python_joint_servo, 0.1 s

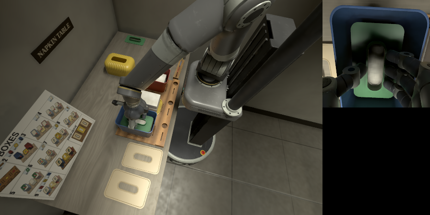R joints -77 29 -40 129 25 39 90, 366 270 122, 0 0 -100, 1 -100 0, 32, tips 0 -29 176, 30 26 178, 0 26 178, -30 25 178. Torso joints 779. Base. Camera 204 553 836, 7 -48 -88, -96 -26 7
arm.servo_j([-1.343, 0.502, -0.698, 2.247, 0.431, 0.675, 1.574])
arm.gripper.move(0.032)
arm.move_thumb(0.000, -0.029, 0.176)
arm.move_index(0.030, 0.026, 0.178)
arm.move_middle(0.000, 0.026, 0.178)
arm.move_ring(-0.030, 0.025, 0.178)
torso.move(0.779)
base.move(0.000, 0.000, 0.000)

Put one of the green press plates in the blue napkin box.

arm.servo_j([-1.341, 0.501, -0.697, 2.249, 0.434, 0.671, 1.572])
arm.gripper.move(0.035)
arm.move_thumb(0.000, -0.031, 0.176)
arm.move_index(0.030, 0.028, 0.178)
arm.move_middle(0.000, 0.028, 0.178)
arm.move_ring(-0.030, 0.027, 0.178)
